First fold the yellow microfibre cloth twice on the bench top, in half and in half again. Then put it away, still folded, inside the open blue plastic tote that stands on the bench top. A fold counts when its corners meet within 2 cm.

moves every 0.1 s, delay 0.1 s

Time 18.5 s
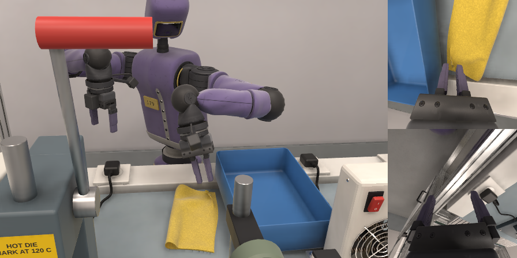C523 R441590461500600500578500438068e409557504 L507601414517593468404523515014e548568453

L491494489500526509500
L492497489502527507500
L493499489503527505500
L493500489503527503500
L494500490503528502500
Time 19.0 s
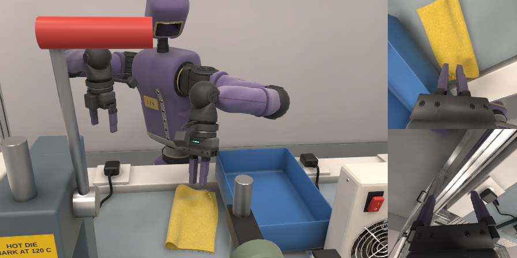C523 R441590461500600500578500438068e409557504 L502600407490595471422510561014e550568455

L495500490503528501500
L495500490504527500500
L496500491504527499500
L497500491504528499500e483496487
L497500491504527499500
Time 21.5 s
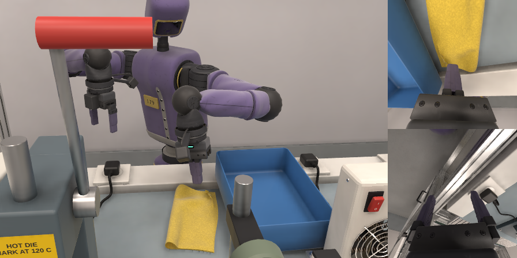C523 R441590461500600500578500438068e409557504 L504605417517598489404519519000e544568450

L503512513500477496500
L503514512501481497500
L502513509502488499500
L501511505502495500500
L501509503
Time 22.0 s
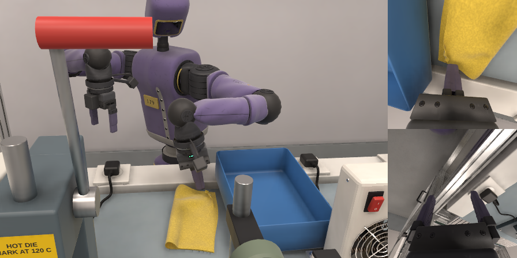C523 R441590461500600500578500438068e409557504 L505612422523597497403523491000e544569450

L499508502500500501500
L496504501500500505500
L493502499501500510500
L490502498500500513500
L489502498499500513500
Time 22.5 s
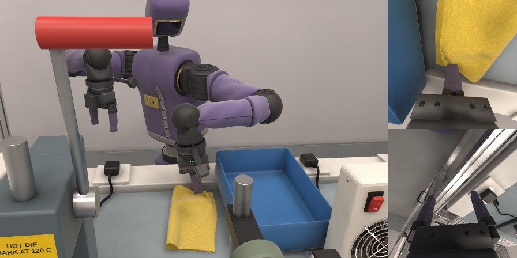C523 R441590461500600500578500438068e409557504 L503614421511599498401511490000e546569452

L493502499499500508500
hold
hold
hold
L500501501499501500532
hold
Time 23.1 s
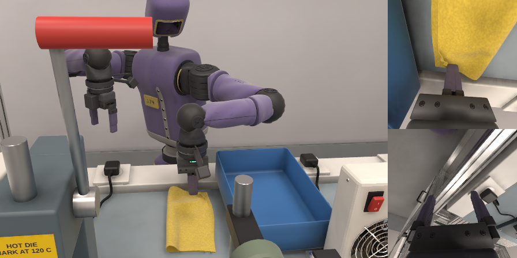C523 R441590461500600500578500438068e409557504 L501614421504600497401504490000e547569452

hold
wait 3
L500502502
hold
L501502502
hold
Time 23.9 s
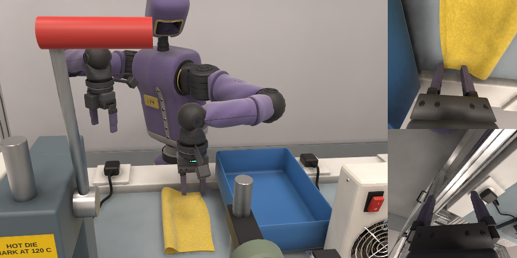C523 R441590461500600500578500438068e409557504 L501614421503600496400503490032e547569453

L502502502
hold
L501499501
L500494501
L498488499500502498500
L496481497499506495500
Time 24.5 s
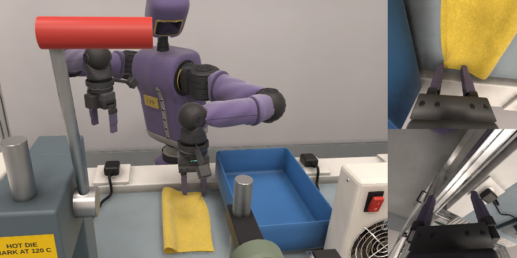C523 R441590460500600500578500438068e409557504 L501613421504600496400503491032e547569452

L496483498499506495500
L498492500499503497500
hold
hold
L499493494498512500508
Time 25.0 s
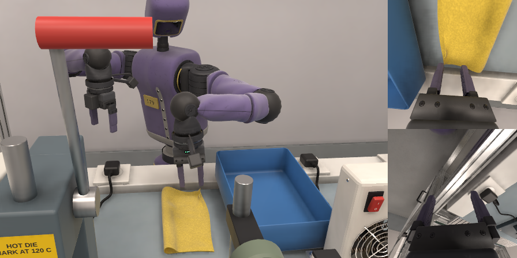C523 R441590461500600500578500438068e409557504 L500608419509599495400509497032e544568450

L498488488497524499500
L498488486497528499500
L498489486497529500500
L498492486497529501500
L498495486498528501500
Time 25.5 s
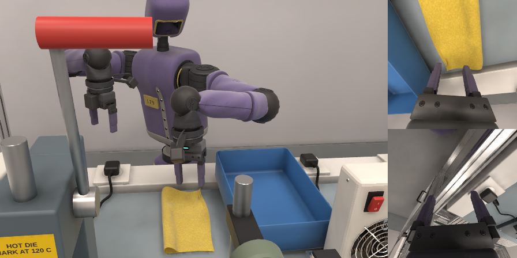C523 R441590461500600500578500438068e409557504 L499603412505599487409510541040e543568449

L498496486499528501500
L497496487499529502500
L497497488500529504500
L498498489501528505500
L498498489501528505500
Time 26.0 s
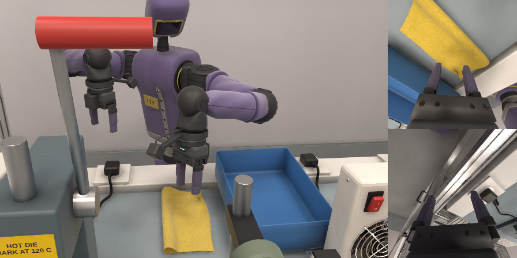C523 R441590461500600500578500438068e409557504 L498601404493599487443506582040e541568448

L498498489501528505500
L498498489501528505500
L498498491502525505500
L499499496501515503500
L500499500
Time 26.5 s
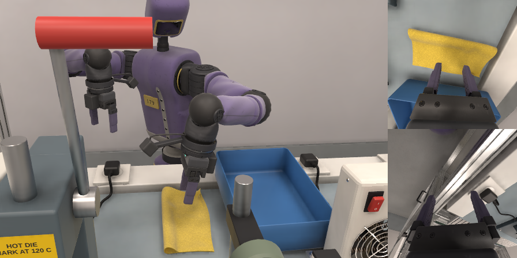C523 R441590460500600500578500438068e409557504 L497601397479598498489499599040e536568445

L500499502499501500500
hold
hold
L501508502
L501517502
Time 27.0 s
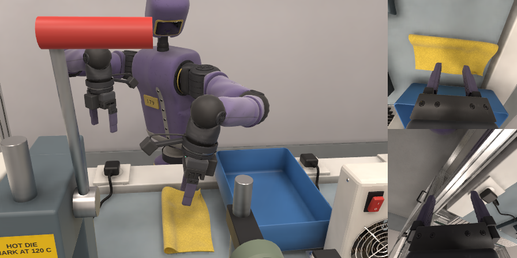C523 R441590461500600500578500438068e409557504 L497601397479598498491500600040e536568445

L501520502500499499500
L501519502
L501516502
L500513502
L500510502
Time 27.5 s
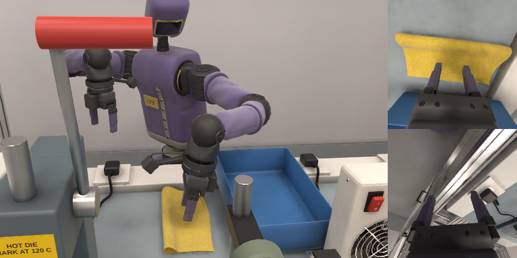C523 R441590461500600500578500438068e409557504 L497612397480598498490500599040e537571446

L500507502
L500504502
hold
hold
L500501502500500500497
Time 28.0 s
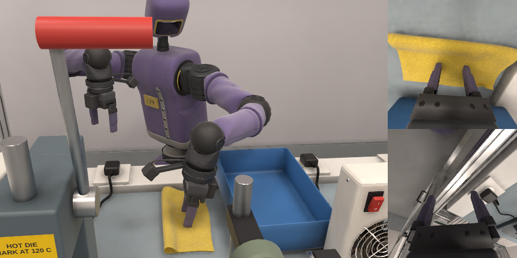C523 R441590461500600500578500438068e409557504 L497614397480598498490500599040e537572446

hold
hold
L499501502500500500497
hold
L500501501500500500497
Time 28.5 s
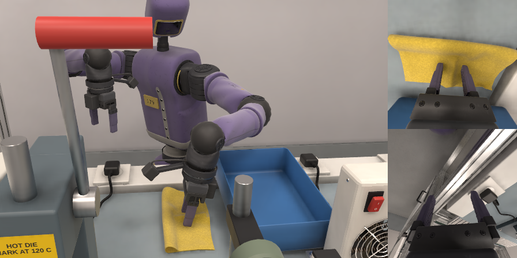C523 R441590461500600500578500438068e409557504 L497614397480598498490500599034e537572446

hold
L500501502500500500497
hold
L500501502500500500497
hold
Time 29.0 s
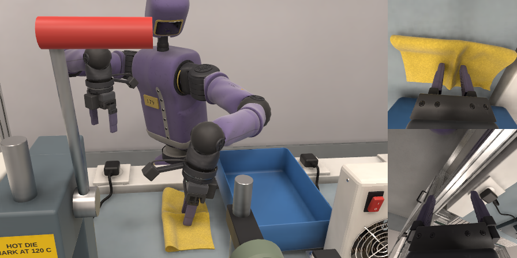C523 R441590461500600500578500438068e409557504 L497614397480598498490500599026e537572446

L500501502500500500497
hold
L500501502500500500497
hold
L499501502500500500497
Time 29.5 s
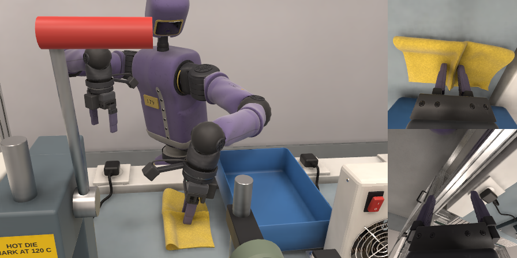C523 R441590461500600500578500438068e409557504 L497614397479598498490500599020e538572446

hold
L500501502500500500497
hold
L500501501500501499497
hold
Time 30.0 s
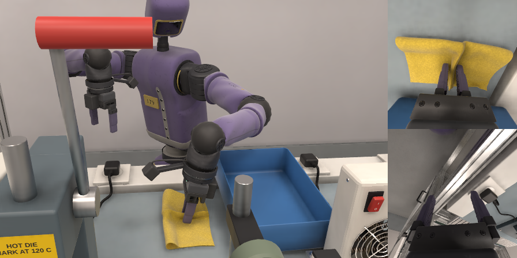C523 R441590461500600500578500438068e409557504 L497614397480598498490500600012e537572446

L500501502500500500497
hold
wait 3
L500499502
L500489502e496494497
L499476501499500500497
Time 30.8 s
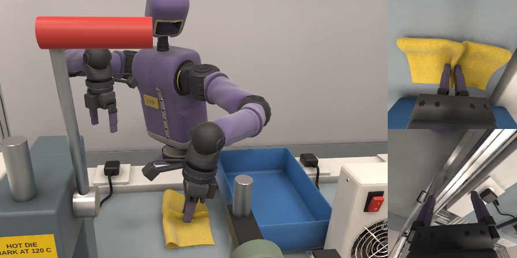C523 R441590460500600500578500438068e409557504 L497614397480598498490500600009e537571446

L500469500493499499500
L500470498487499498500
L501476496484499498500
L500482495482499498500
L500485494481498498500
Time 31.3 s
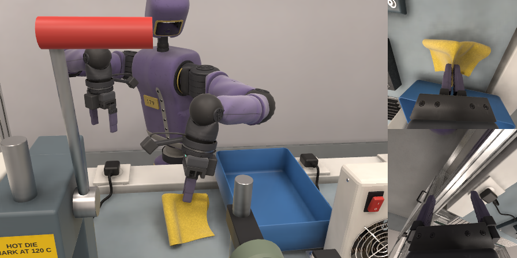C523 R441590461500600500578500438068e409557504 L498600395482596478489520597004e542567449

L501486494482498498500
L501488493482498497500
L501489491482498497500
L501491487482498497500
L501491483481498497500
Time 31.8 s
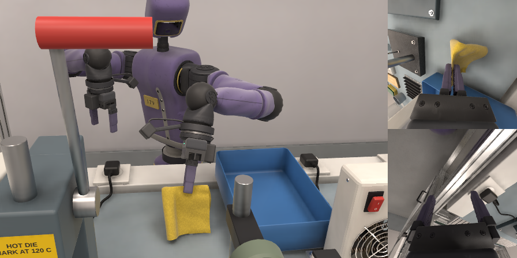C523 R441590461500600500578500438068e409557504 L498593390488583446487553584004e546567451

L502492480481498497500
L503493478482498497500
L503494477482498496500
L503497479482498496500
L502503485483498497500
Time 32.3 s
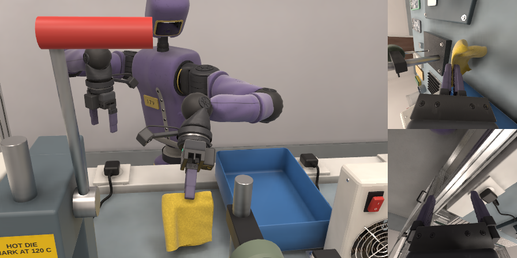C523 R441590461500600500578500438068e409557504 L499590377495561421489579561004e545569451

L501509494486498497500
L499511514492499498500
L497510532
L497507536501500500500
L497506531504500501500
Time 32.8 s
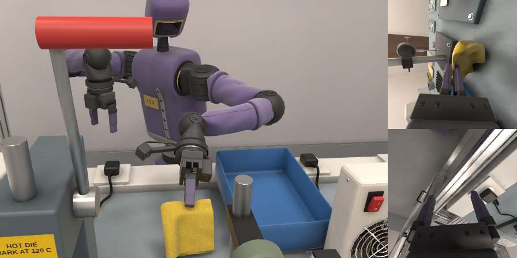C523 R441590461500600500578500438068e409557504 L499595383498547412490588547004e549570454

L498506524506500501500
L499505518507500501500
L500503510505500501500
hold
L499499502
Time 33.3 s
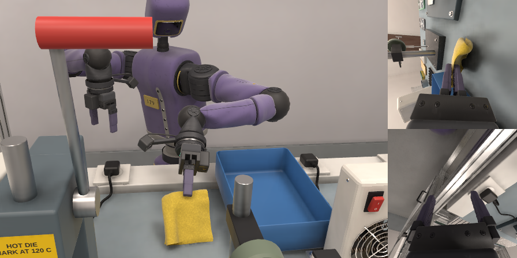C523 R441590461500600500578500438068e409557504 L498597392497554416489583554004e551569456

hold
L500499502
hold
hold
L499502510
L498504518
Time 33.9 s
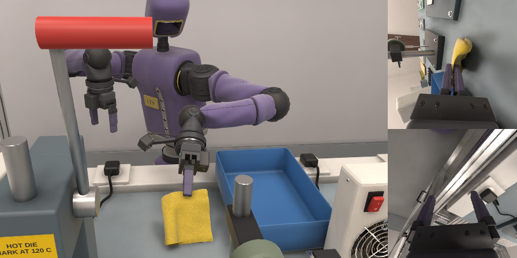C523 R441590461500600500578500438068e409557504 L498597393497554416489583554004e551569456

L498505520501500500500
L498506520502501500500
L499506517503501501500
L499505513504500501500
L499503507
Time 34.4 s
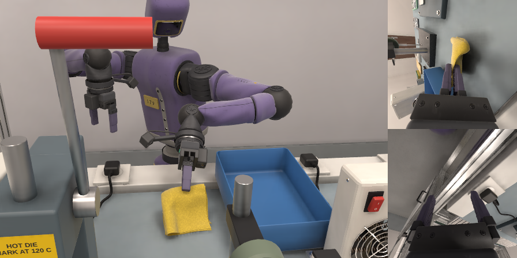C523 R441590461500600500578500438068e409557504 L497601403495558418489581558004e553569458

L500500503501500500500
hold
hold
hold
L499503508507501501500
L498506515514502503500
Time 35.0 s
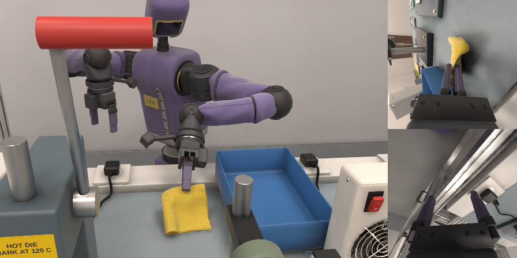C523 R441590461500600500578500438068e409557504 L497602404495560420488579560004e553569458

L498507515517502504500
L499508513518502503500
L499508510518502503500
L499509509518502503500
L499509508518502503500
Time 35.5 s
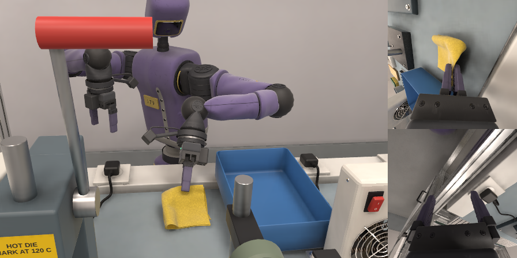C523 R441590461500600500578500438068e409557504 L496606410488582444487555583004e554568459

L499509507518502503500
L499511506517502502500
L500511505515502502500
L500506504509501502500
hold
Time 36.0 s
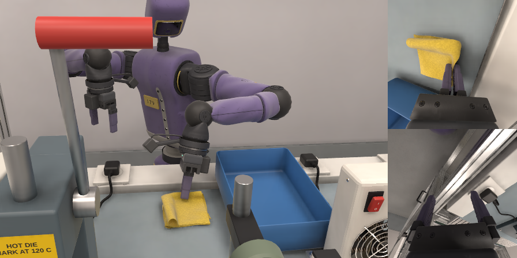C523 R441590460500600500578500438068e409557504 L496612412483594472489526596004e552569457

hold
L500499501500500499500
hold
hold
L500489499
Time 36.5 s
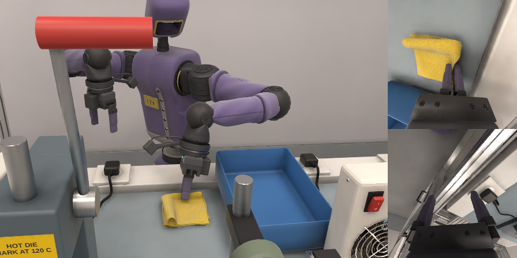C523 R441590461500600500578500438068e409557504 L496612413483595473489525596004e551569456

L500478496
L500471491
L499466487
L498465484
L498467481501500500500e480494484
